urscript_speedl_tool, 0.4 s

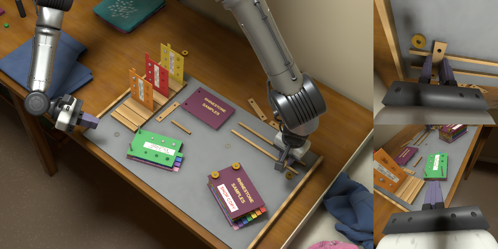R -277 1235 892, 92 37 -14, -15 0 -99, 0. L 315 1333 831, 0 100 0, -77 0 64, 19. Base. Camera 2185, 0 81 58, 100 0 0

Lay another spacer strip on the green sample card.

speedl(in_tool([0.000, 0.000, 0.000, 0.00, 0.00, 0.00]), a=5) # right
rq_move(255) # right
speedl(in_tool([0.016, 0.030, -0.050, 0.00, 0.00, 0.00]), a=5) # left
rq_move(254) # left
set_base([0.000, 0.000, 0.000])
